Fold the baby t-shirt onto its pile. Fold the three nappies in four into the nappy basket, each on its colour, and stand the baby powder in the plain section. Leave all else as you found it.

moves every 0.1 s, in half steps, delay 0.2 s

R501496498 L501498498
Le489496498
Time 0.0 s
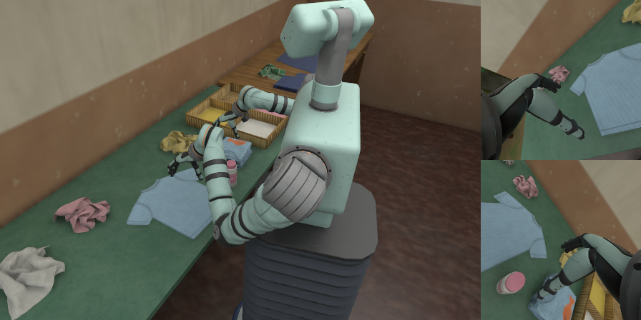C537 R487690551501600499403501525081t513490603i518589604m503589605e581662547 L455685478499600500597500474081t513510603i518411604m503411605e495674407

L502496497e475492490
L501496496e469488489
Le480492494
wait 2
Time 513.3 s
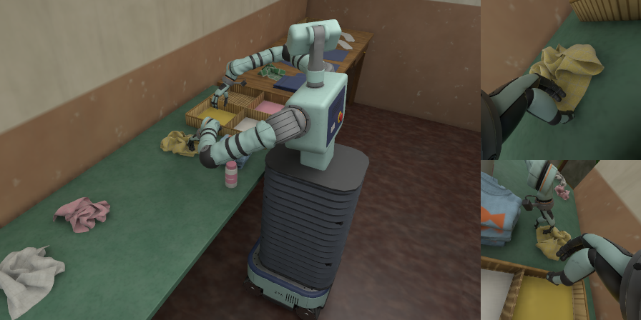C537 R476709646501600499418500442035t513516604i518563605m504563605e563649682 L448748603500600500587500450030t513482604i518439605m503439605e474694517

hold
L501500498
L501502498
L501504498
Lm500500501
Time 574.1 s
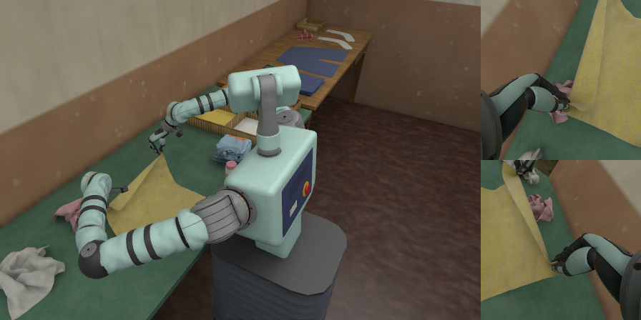C537 R417711544501600500402501483000t511535604i518540605m502539605e509654570 L381719475499600500551500414000t512462605i518458605m502460604e416675383

R523528487e509510504 L521524490
R526524484499498502500e511510505 L522518489
R530522481 L525518488
R531522483 L527516489
R531520483 L527514485
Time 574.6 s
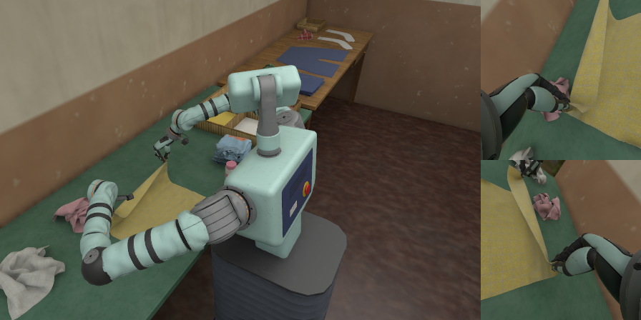C537 R422718541500600500402500480000t511535604i518540605m502539605e512656571 L386726473499600500550500413000t512462605i518458605m502460604e418679381

R534518482 L528512483
R534516482 L528512483
R536516483 L528512483
R534516482 L526512484
R534516482499500497500 L525510485
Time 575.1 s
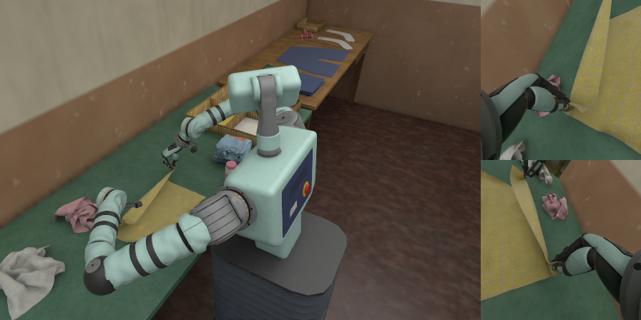C537 R431724537500600500402500480000t511535604i518540605m502539605e517659573 L393731469499600500550501413000t512462605i518458605m502460604e420682376

R533516484 L527508485
R533516484 L527506485
R533514484 L527508485
R533514484 L528508483
R533514484 L530508484
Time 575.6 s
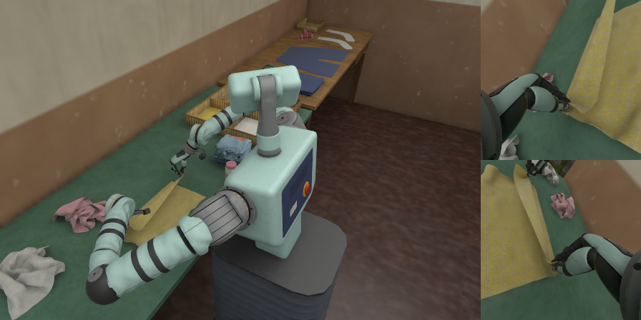C537 R440729532501600499402501480000t511535604i518540605m502539605e522662574 L400734465499600500550501413000t512462605i518458605m502460604e423684371

R534514482 L530508484
R535514480 L530510484
R535514480 L530508484
R535514480 L531506483
R538512480 L535506480
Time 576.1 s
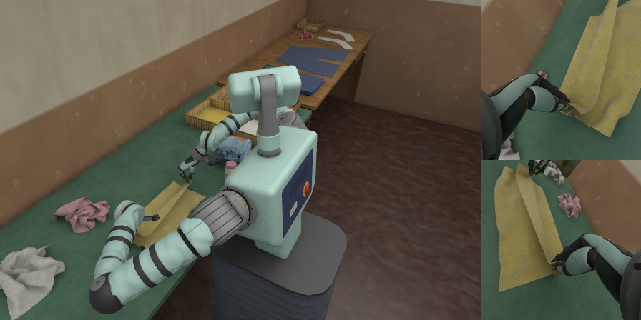C537 R449734528501600499402501480000t511535604i518540605m502539605e527666575 L408737461499600500550501413000t512462605i518458605m502460604e426686367

R539514478 L535506480
R538516480 L534506482
R533516484 L527508485
R526518486 L520510489
R518526488 L512518493
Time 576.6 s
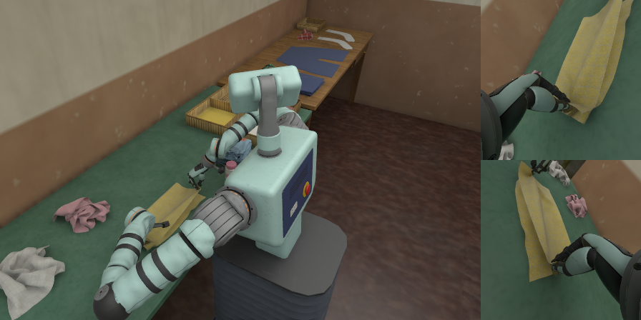C537 R458739522501600499402501480000t511535604i518540605m502539605e533671575 L417740456499600500550501413000t512462605i518458605m502460604e429688362

R513530492 L502526497
R508526496 L499526497
R504518498 L501518498
R502508497 L503508499
L503502499
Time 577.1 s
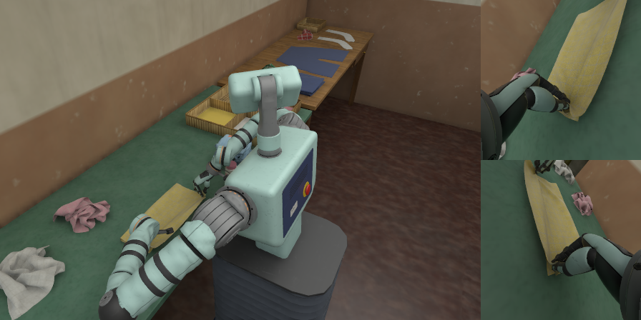C537 R463746520501600499402501480000t511535604i518540605m502539605e535677574 L419746455500600500550500413000t512462605i518458605m502460604e432691360

hold
R502498501
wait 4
R502496501502500501500t505528485i497482490m502492495 L500494500t505472485i498518491m502507496
R501494503t503515493i499494497m501500498 L502492501t503486493i499506496m501499498
R501494503t501493499i500512501m500515501 L502492501t501509499i500490500m501484501
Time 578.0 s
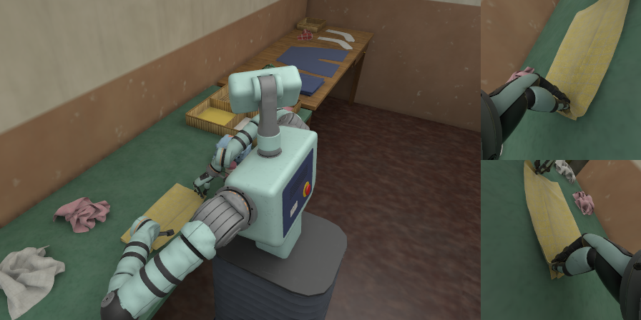C537 R463747520501600499402501480000t511535604i518540605m502539605e535678573 L419747455499600500550500413000t512462605i518458605m502460604e433692361

R501492503t500480501i500522501m499519501 L500492500t501519500i501480501m501478501
R501492503t501478501i500522500m500522501 L501492498t501523500i500480500m501482501
R502492501i499517500m501514500 L503492499t501521500i499484499m501487500
Rt500493499i499506499m501507499 Lt500510500i499494499m501494500
Rt500499500 Lt500503500i500499500m500497500
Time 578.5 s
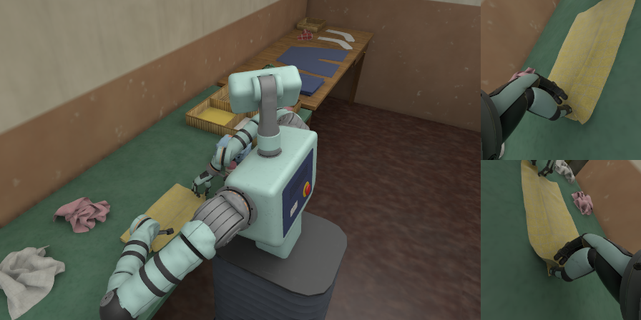C537 R463746521501600500402501480023t512522605i518557606m503557606e536677574 L419746455499600500550500413021t513475604i518442606m503442605e432691361

Ri500499500
hold
R500494500 L503494499
R501484498 L503484499
R499470497e494476505 L503474499
R497458498499498502500 L504462498501500498500
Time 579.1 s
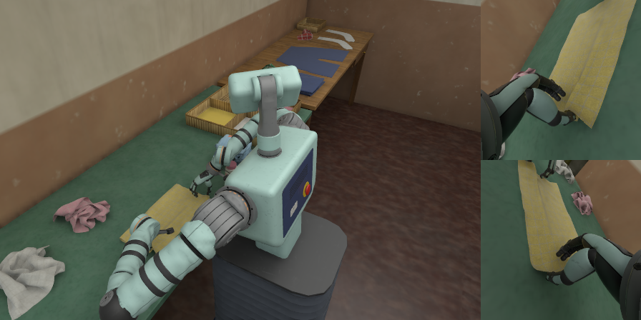C537 R463746521501600500402501480036t513515605i518563605m504564605e536676574 L419745455499600500550500413036t513485604i518437605m503436605e432691361

R493450495500494500500 L504456498
R488454492500490500500 L504458501500496500500
R484462491500484500500 L505464503500490500500
R475466490500480500500 L511470512500488500500
R465468488500478500500 L517470521500486500500
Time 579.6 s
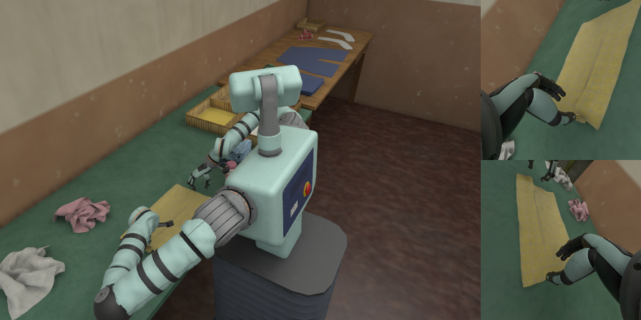C537 R461735520500600500403500476035t513515605i518563605m504564605e533669575 L420736455500600501551501414035t513485604i518437605m503436605e430686360

R457470485500478500500 L521472526500486500500
R451474483500478500500 L526474530500486500500
R446480483500476500500 L529478532500486500500
R446484483499476502500 L530482535499486502500
R449488482499478502500 L531486533499486502500
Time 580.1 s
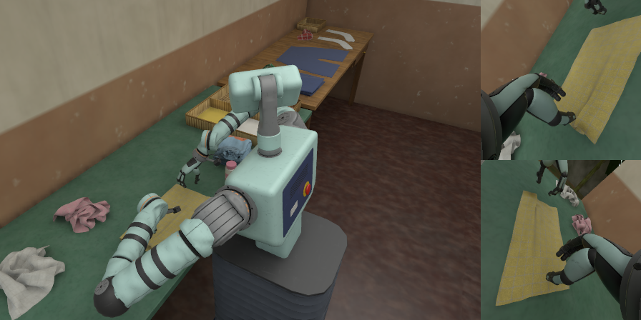C537 R450728516501600500410501456035t513515605i518563605m504564605e523661574 L424729461500600501562500421035t513485604i518437605m503436605e427689368

R451492483500478500500 L532488531502486501500
R452494482500478500500 L530492530502486501500
R456496480502476501500 L527496531500486500500
R458498481501476503500 L526498530500484500500
R456500480499478502500 L527498528500484500500
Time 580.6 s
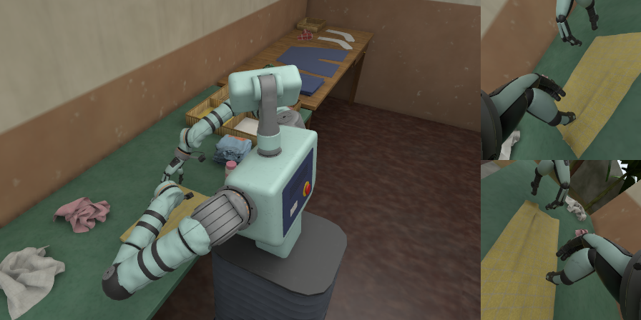C537 R436726512501600500422501438035t513515605i518563605m504564605e508659569 L432726470499600501572501431035t513485604i518437605m503436605e426696383

R454502478500476500500 L527498528500486500500
R454502478502476501500 L529498529500486500500
R455506477501478503500 L530502528500484500500
R459510475499478502500 L530504528500484500500
R468508480500482500500 L524504521500488500500e516516540
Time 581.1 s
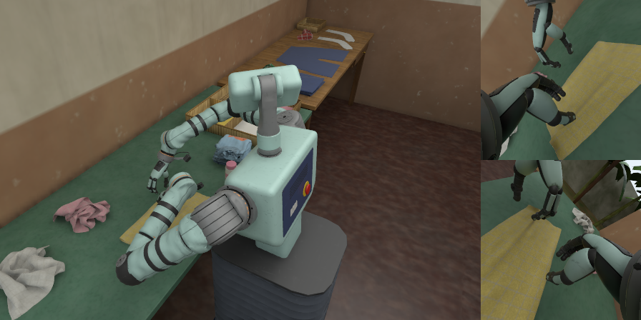C537 R423726506501600500438501421035t513515605i518563605m504564605e496663560 L438726479500600501581501442035t513485604i518437605m503436605e430703398

R479504485502488501500 L517502514500492500500
R490500490
hold
L503496499
hold
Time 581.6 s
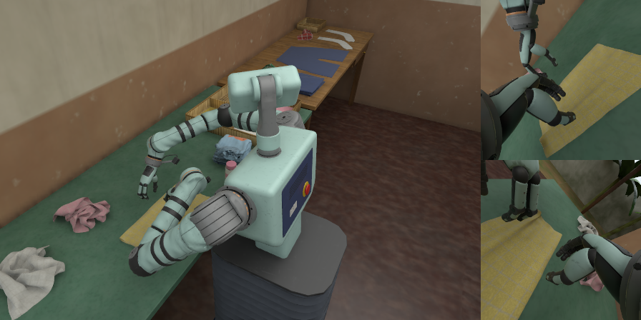C537 R414729501501600500450500413035t513515605i518563605m504564605e489669552 L443728484500600500587500450035t513485604i518437605m503436605e434708407

R501498498t500502500i500498500m500498501 L503500499t500499500
R501506498500498500500t500504499m500499500 L500508500t500495500i500503500m500501500
R499518497t501509498i500495499m500498500 L499518502t500499500i500501500
R499528494t500501500i500499500 L501530503499502502500t500496500i500502500
R500534493500498500500t500498500e494520484 L502538501t500502500i500499500
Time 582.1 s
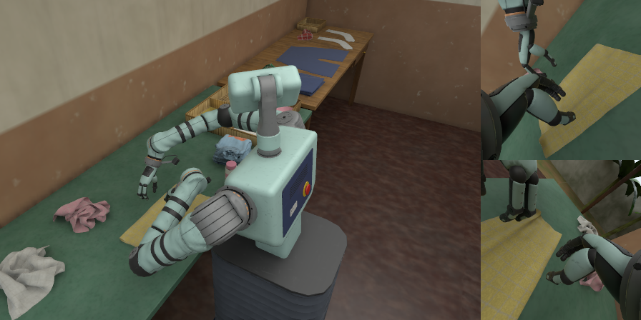C537 R414730501501600500450500413033t513517605i518562605m504563605e489669552 L443729484500600500587500450034t513484604i518437605m503436605e434708407

R501538496i500502500e494522484 L502540501
R501540498500498500500e497526483 L502542501
R501542498i500501500 L501542498500502500500
R501540498 L501538498
R501532498 L501532498
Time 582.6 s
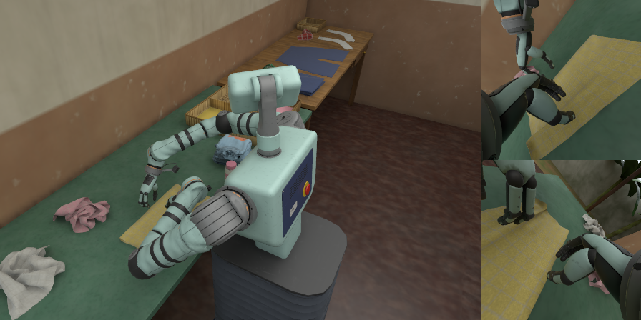C537 R414740500501600500452500412031t513517604i518561605m504562605e488675548 L443740485499600500586501449033t513483604i518438605m503437605e434708405

R504520498 L501522498
R504508498 L503508499
L503500499
hold
hold
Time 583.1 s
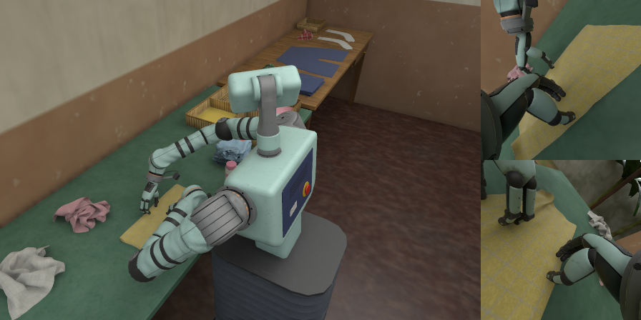C537 R414748500501600500452500412032t513517604i518562605m504562605e488680545 L443748485499600500586501449034t513484604i518438605m503437605e435709403

hold
L501498498
R501500498 L501500498
R503502499 L501502498
R503502499 L503502499
R501502498 L503502499
R501504498 L502502501
R503504499 L501504498
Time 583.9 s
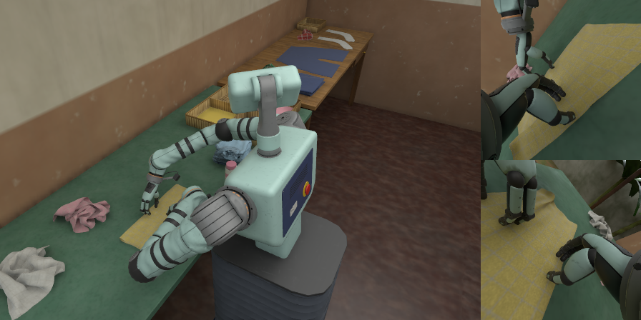C537 R414749500501600500452500412032t513517604i518562605m504562605e488681545 L443749485499600500586501449034t513484604i518438605m503437605e435709403

L501504498
hold
Rm499500500
Lm501500501
Rt500500501m499500501
Li499500501
hold
